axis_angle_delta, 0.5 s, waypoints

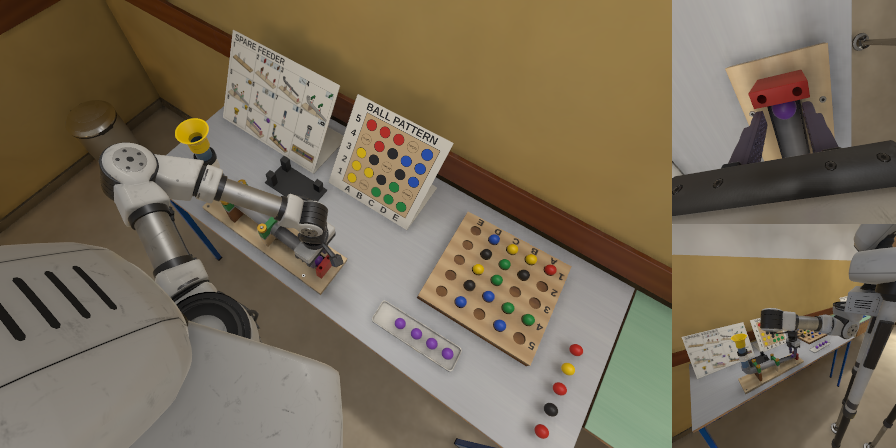R 554 -46 834, 0 0 -100, -93 36 0, 42. Base. Camera 206 -206 1770, 44 13 -89, 27 -96 -1

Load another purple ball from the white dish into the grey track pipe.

position: -3.1 -7.8 2.1; rotation: 0.90 -0.43 0.09 0.2; gripper: 4.6
base: 0.0 0.0 0.0
